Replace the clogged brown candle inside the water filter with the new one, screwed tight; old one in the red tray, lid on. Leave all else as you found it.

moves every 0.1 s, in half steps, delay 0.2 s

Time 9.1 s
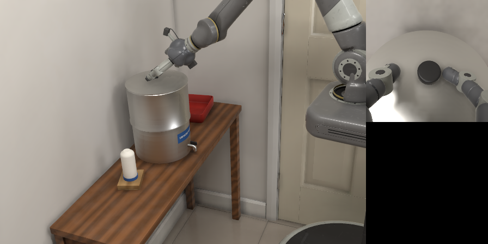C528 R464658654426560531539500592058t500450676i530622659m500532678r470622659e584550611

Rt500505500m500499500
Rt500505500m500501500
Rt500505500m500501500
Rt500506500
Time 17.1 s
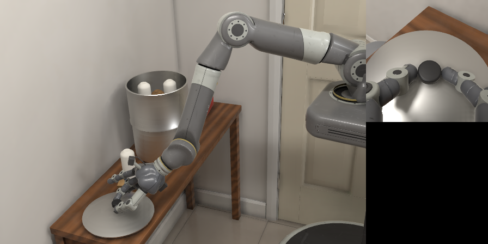C528 R431730555421560487484500599036t500473676i530600675m500532678r470600675e530604589

Ri500514490r500514490
R501498498t500498500i500509493m500499500r500509493
R509488500
R518476504t500498500i500502498m500501500r500502498
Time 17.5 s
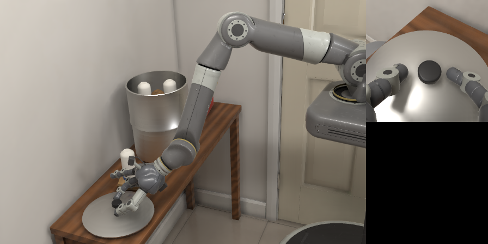C528 R431730555421560487484500599055t500460676i530621660m500538678r470621660e530604589

R526458506
R529450505t500497500i500501499m500502500r500501499
R524452505t500498500i500504497r500504497
R518462504
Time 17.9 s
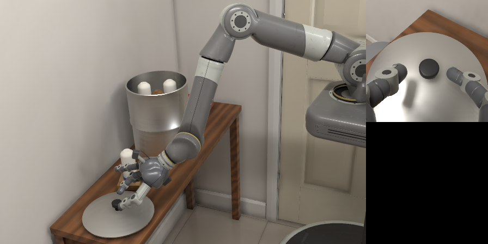C528 R435723555421560487484500599057t500459676i530622660m500539678r470622660e532598590

R510478502i500502498r500502498
hold
hold
hold
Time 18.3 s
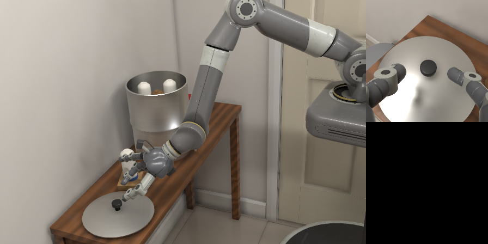C528 R439716556421560487484500599059t500458676i530625656m500540678r470625656e536590591

Rt500493502i500496504m500507502r500496504
Rt500478505i500485511m500521504r500485511
Rt500463503i500477516m500538502r500477516
Rt500461499i500472517m500539499r500472517
Rt500469496i500479511m500524497r500479511
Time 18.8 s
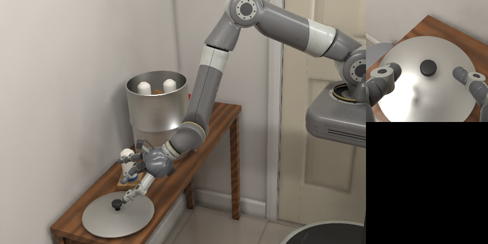C528 R439717556421560487484500599086t500445680i530616664m500554682r470616664e536590591

Rt500483496m500514497
Rt500491497m500507498
hold
R502498501t500501498i500496500m500498499r500496500
